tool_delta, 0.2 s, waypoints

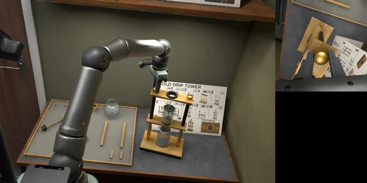R 152 750 1069, 0 100 0, -31 0 95, 27. Base. Camera 1910, 5 59 81, 100 -8 0

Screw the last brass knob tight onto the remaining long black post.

R500500500500500539473 B500500500
